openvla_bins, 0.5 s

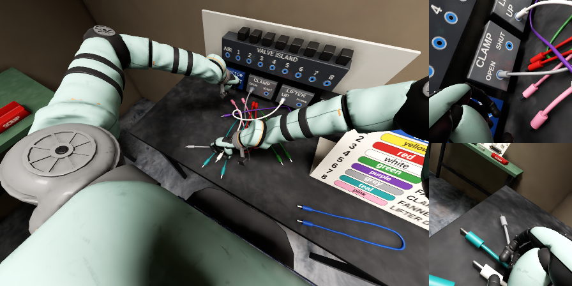R 20 49 564, -13 65 75, -83 -49 27, 12, tips 14 22 90, 15 57 92, 5 37 62. L 74 -241 669, -5 26 96, -84 51 -18, 14, tips 14 -20 90, 14 -59 91, 6 -36 62. Base. Head 30 56. Camera 536, -5 -49 -87

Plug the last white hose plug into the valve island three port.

127 134 137 125 134 128 30 128 128 128 127 128 128 128 128 128 128 128 128 128 128 128 45 128 128 128 128 128 128 128 128 128 128 128 128 128 128
